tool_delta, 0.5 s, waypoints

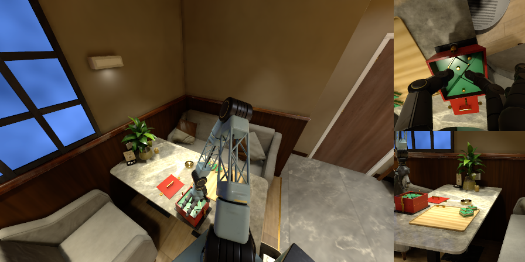R 14 964 527, 0 100 0, -80 0 -60, 23, tips 0 -24 175, 30 121 160, 0 22 178, -30 121 160. Base. Camera 1173, 0 55 84, 100 0 0

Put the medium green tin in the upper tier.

R447394487500500611501t500499500i500504497m500500500r500504497 B500500500
